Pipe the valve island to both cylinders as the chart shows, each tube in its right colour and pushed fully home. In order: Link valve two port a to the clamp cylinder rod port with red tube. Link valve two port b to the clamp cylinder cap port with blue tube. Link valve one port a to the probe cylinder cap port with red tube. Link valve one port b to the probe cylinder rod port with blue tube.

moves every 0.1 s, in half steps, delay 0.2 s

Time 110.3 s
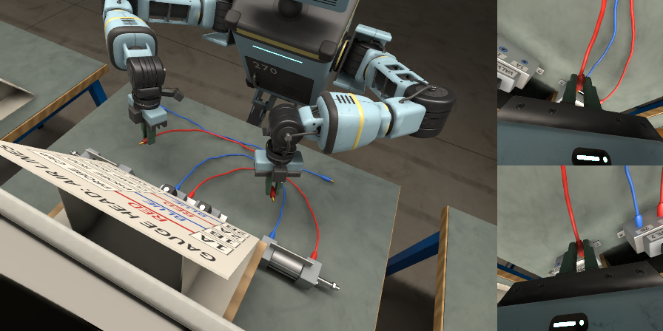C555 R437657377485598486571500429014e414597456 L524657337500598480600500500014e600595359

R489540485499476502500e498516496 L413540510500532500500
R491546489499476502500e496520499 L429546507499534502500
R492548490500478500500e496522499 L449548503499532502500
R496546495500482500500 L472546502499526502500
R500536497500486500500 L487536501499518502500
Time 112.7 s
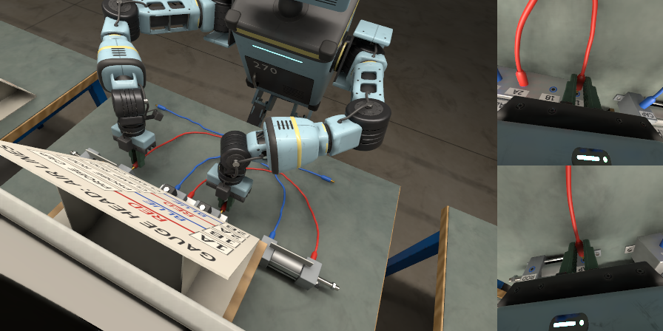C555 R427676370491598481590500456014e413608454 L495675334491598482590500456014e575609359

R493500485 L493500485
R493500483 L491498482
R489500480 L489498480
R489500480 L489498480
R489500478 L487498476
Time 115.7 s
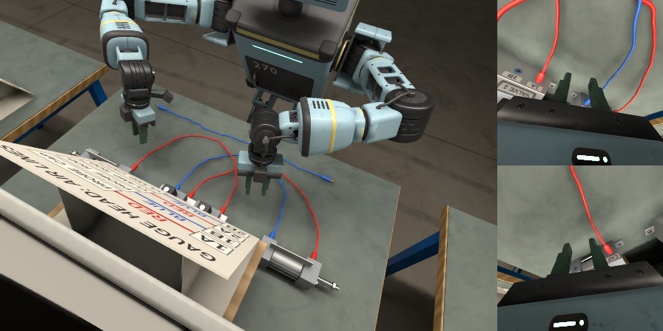C555 R427665389483598486562499421034e409601467 L519664342499598479600500498034e593599358

R505500567503536500500 L573498531500464500500
R505502567501536498500 L573502531501462498500
R504502564500538500500 L573504531501462498500
R504504564500538500500 L573506531501464498500
R506508565501536498500e494502544 L573506531501464498500
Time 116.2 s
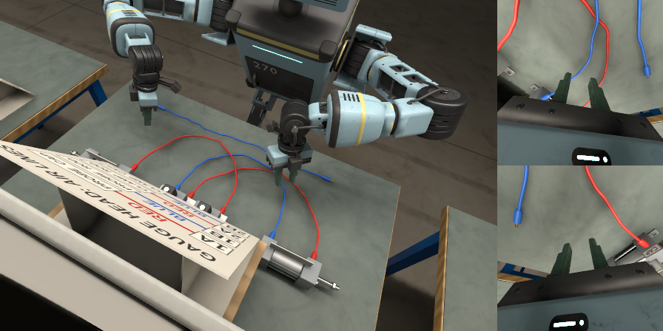C555 R428664408480598493530499405034e405602479 L539664351506598480594500533034e610596359

R504510564501536498500 L570508532501464498500e553500515
R504508564500538500500 L570510532500464500500
R504510561500538500500 L567512530500464500500
R504516557501536498500 L563514529501464498500
R506518551501536498500 L555516526501464498500
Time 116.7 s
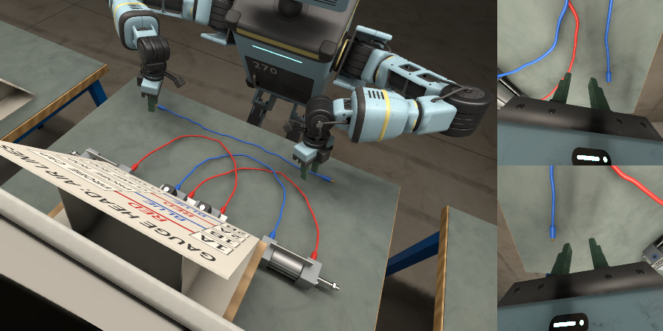C555 R430666426479598500495499400034e404603491 L559666360512598484578501563034e626597363

R504520547502536501500 L548520522500466500500
R503520538502532501500 L542520520500468500500
R504516529501526498500 L533516516501474498500
R502512521501520498500 L523512509501482498500
R501508513500512500500 L514508505500490500500
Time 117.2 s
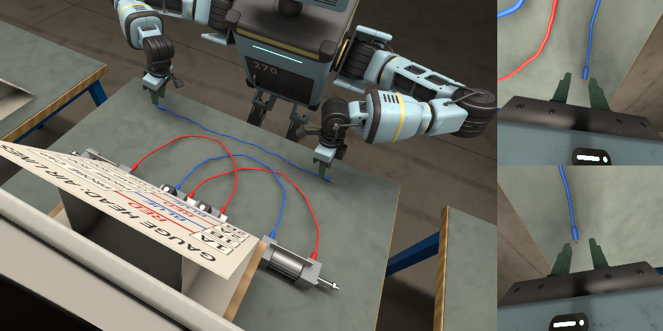C555 R431671438480598507463500407034e403608500 L573671366517598489554500584034e638602367

L505504503500494500500
L502500501
R500500500 Le502492501
hold
hold
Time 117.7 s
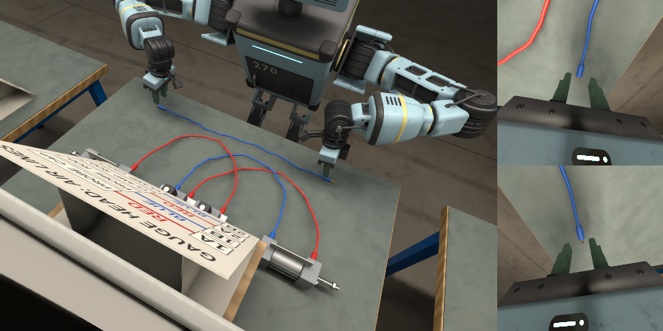C555 R431673440481598509456500410034e403610502 L576672367518598490547500588034e641604368

hold
R500512497500502500500 L503512500500498500500
R500524497500502500496 L507524497500496500496
R501532496 L507534497500496500500
R501536496500502500500 L505536496500496500500
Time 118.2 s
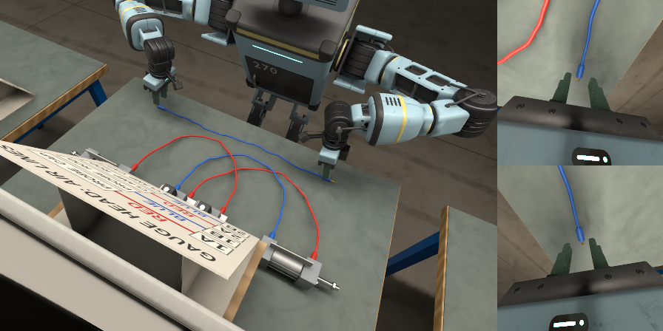C555 R431674440481598509456500410034e403610502 L576674367518598491546500589034e641603368

R500534497 L504534498
R501528498 L501528498
R501520498 L500522500
R500514500 L500514500
L500506500
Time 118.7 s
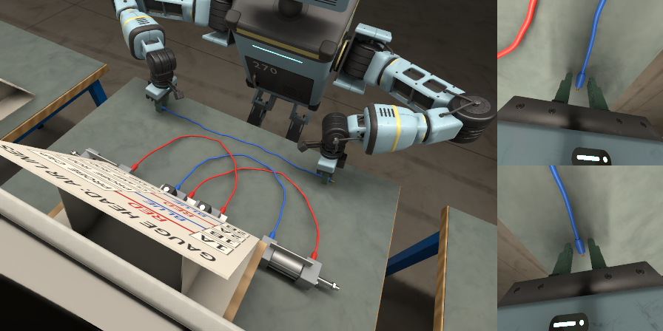C555 R432683440481598510455500411030e403612499 L577683366519598491545500590030e641607367

R500506500
R500506500500500500471 L500506500500498500471
hold
hold
hold
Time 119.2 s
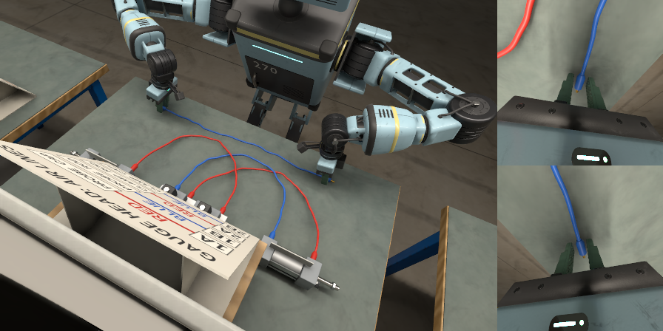C555 R432683440482598510455501411017e403613499 L577683367519598491544500590018e641608367

hold
L498506496500500500500
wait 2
R496492495498498499500 L498492496500502500500
R495476494497494500500 L496476495500506500500
R492454494499488502500e501480508 L490454493500514500500e497472505
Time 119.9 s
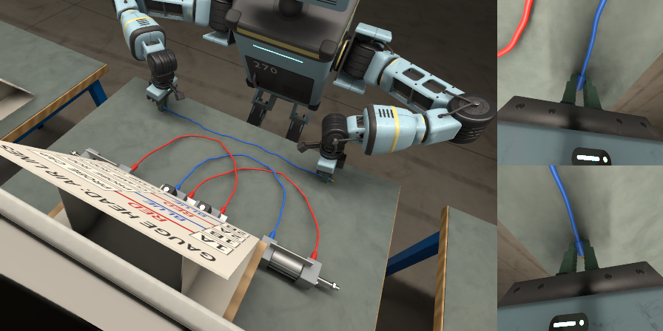C555 R432683440482598510455501411014e402613499 L577683367519598491544500590014e641608367

R489440492502480501500e504476505 L481440492500520500500
R481432482502472501500e503478507 L468432487500526500500
R473432472500468500500e503482502 L457432482500532500500
R469436464500466500500e503480495 L443438477500536500500
R467444460500464500500 L431444476500536500500
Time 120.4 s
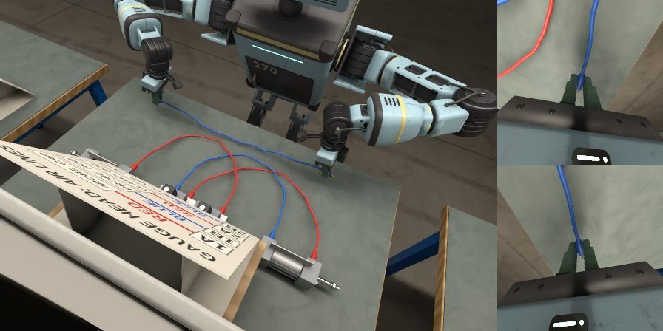C555 R429671437480598506469500405014e403608501 L573671365517598488557500582014e639601367

R466458454500462500500 L423458478500536500500
R467468450500462500500 L415468475500538500500
R469478447502464501500 L408480475500538500500
R470486442499464502500 L402486476499536502500
R471494441499462502500e503488468 L400494476499536502500e414492487
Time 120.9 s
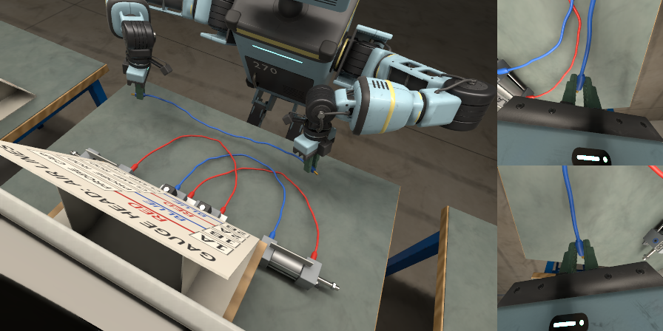C555 R420657425480598499503500400014e404604498 L553657358512598484582500558014e623593363

R472498439500462500500e504486466 L396498478499536502500e411492491
R475500438500464500500 L394500480499536502500
R476502440499464502500 L394502480500538500500
R479504439499462502500 L394506480500538500500
R482510441500462500500 L398512482499536502500
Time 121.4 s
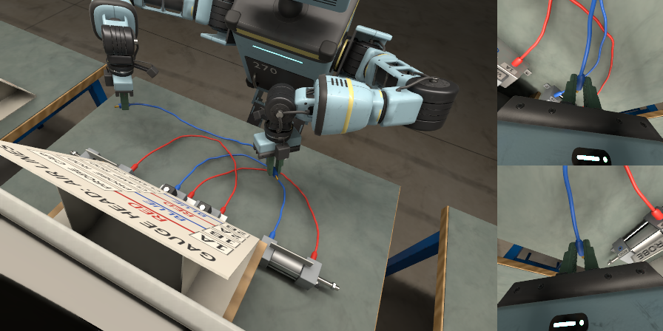C555 R412655409481598493537500407014e404601488 L525655352506598480596500527014e599591360

R485518445500464500500 L402518483499536502500e418520509
R485526448499464502500 L408526485499538502500e426522512
R489534453499462502500 L417534486499538502500e436530511
R491540460500462500500 L428542488499536502500e444538510
R493544468498464499500 L445546491499534502500e458534507
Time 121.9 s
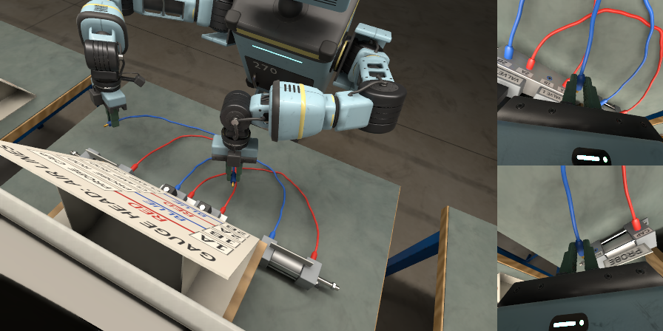C555 R407659393484598487567500426014e405602478 L498659348499598480600499491014e575597362

R496548478498468499500 L463548494499532502500
R499544487499474502500 L479544495499528502500
R501536496499480502500 L490536498499520502500
R501522498500488500500 L497524500502512501500
R500512500500494500500 L500512500
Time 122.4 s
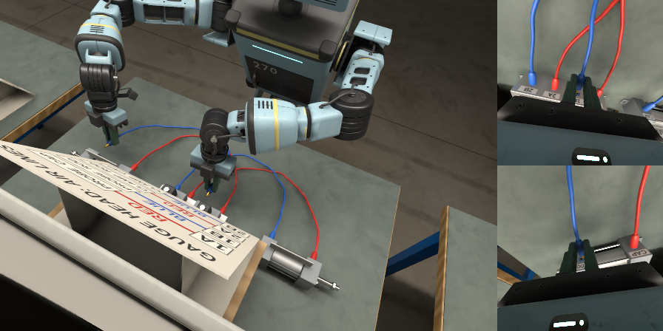C555 R405672386490598482587500450014e406607472 L485671346492598481592500461014e565606363

L501504498500502500500
hold
hold
hold
L500500500
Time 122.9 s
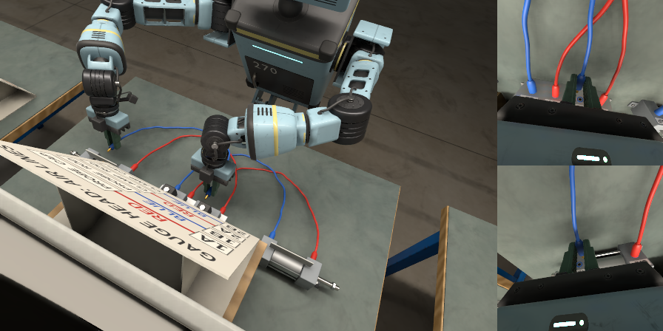C555 R405675386491598481590500456014e406609472 L484675346491598482590500456014e565608363

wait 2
R493502500 L502502494
R485504497 L504502488
R480504493 L505504482
R480504491 L503502478
R484502491 L499502480
R488500489 L497502483
R491500489500500500500 L495502487
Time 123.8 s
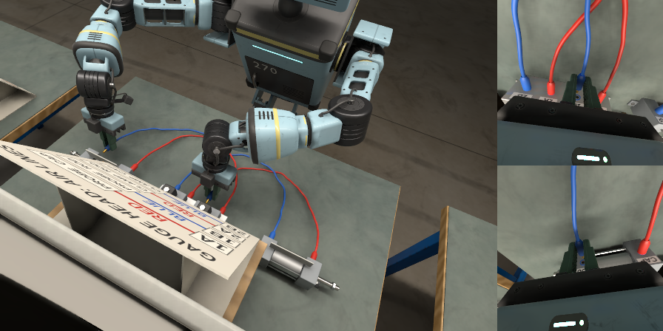C555 R402676384491598481590500456014e406610471 L485675342491598482590500456014e566609363

R494500488 L494500488
R494500488 L494500488
R495500489 L495498487
R495500487 L495498487
R490500483 L491498484
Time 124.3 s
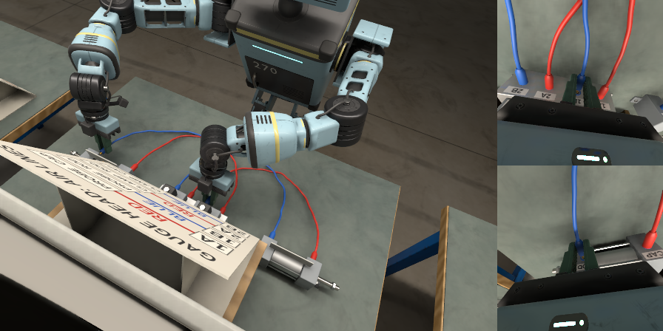C555 R399676381491598481590500456014e407610468 L484676338491598482590500456014e564611363

R489500480 L489498480
R489500480 L488498479
R488500479 L486500478
R487500476 L486500478
L490498483
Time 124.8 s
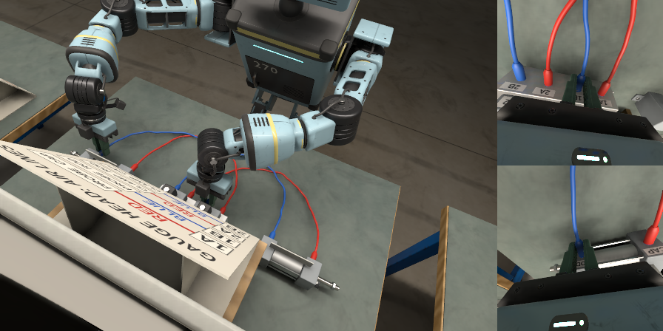C555 R398676379491598483590500456014e408611465 L483676336492598483590500456014e561612365

hold
hold
R494500491e499492502 L492498490
R496500495 L497500498
R500500500 L499498502e511486495
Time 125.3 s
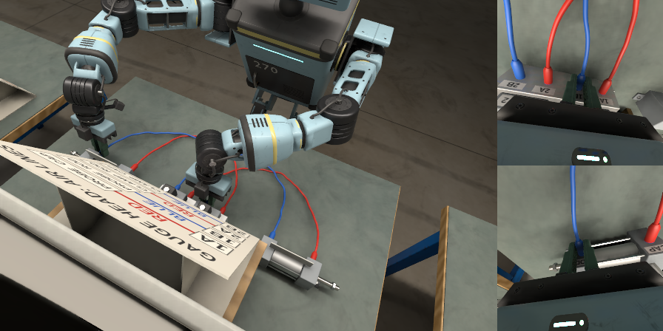C555 R398676378492598483590500456014e408611463 L483676335492598483590499456014e560613365

R500500503 L499498504
R500500503
hold
hold
R500500503500500500520 L499498504500500500520
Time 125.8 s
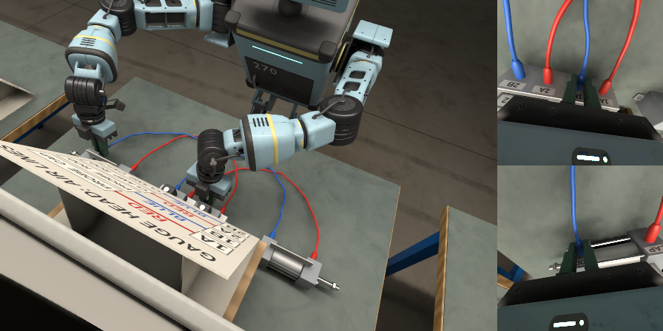C555 R398676378491598481590500456014e408610465 L483676335491598482590500456014e562611364

hold
hold
hold
R500492503 L504492501
R503476507 L505478506
R509458518 L509460518
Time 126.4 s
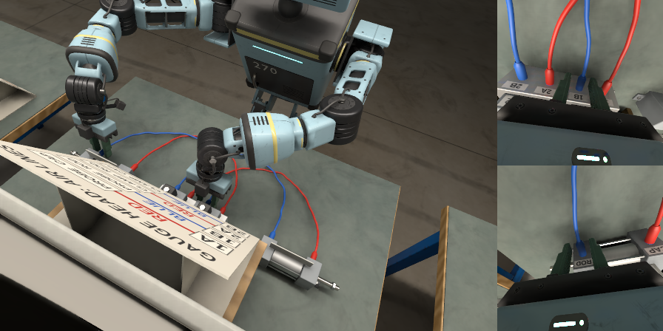C555 R398676379491598481590500456034e408610466 L482675336491598482590500456034e562611364

R515448530 L514448532
R521444546 L522442545
R528442558e490474556 L529442557e538452495
R533442565e491476562 L533444565e538450497
R534444567e493482563 L535446568
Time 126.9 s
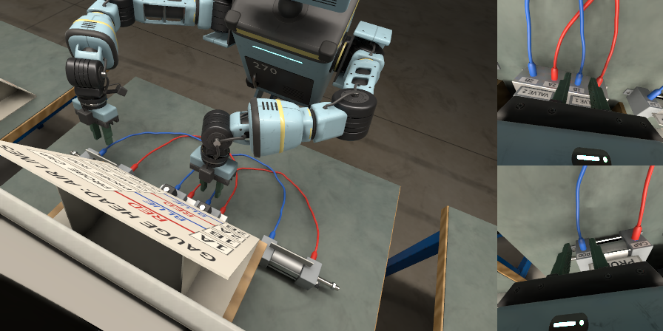C555 R401665385491598481590500456034e406606473 L486664342491598481590500456034e567604363

R530452562 L531452563
R525462552 L525460552
R518472537 L516472536
R510484521 L511484520
R504492508 L506494509
